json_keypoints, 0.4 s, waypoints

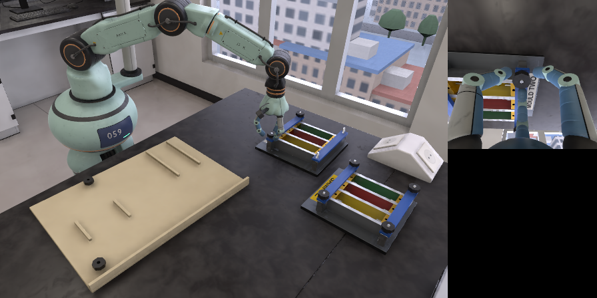R 593 309 82, 0 0 -100, -90 43 0, 40, tips 0 -28 147, 25 14 147, -24 14 146. Base. Camera 1146 -557 733, -54 61 -58, 74 67 0
{"arm": {"points": [593.8, 309.1, 201.9, 620.5, 296.2, 81.8, 565.9, 322.0, 82.1], "thumb": [0.0, -28.3, 146.5], "index": [24.6, 14.2, 147.0], "middle": [-24.3, 14.0, 146.3]}, "base": [0.0, 0.0, 0.000]}

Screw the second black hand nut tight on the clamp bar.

{"arm": {"points": [593.6, 309.1, 201.7, 615.3, 315.1, 81.6, 571.3, 303.6, 81.7], "thumb": [0.0, -19.7, 146.6], "index": [16.5, 9.3, 146.1], "middle": [-17.9, 10.8, 146.4]}, "base": [-0.1, 0.2, 0.000]}
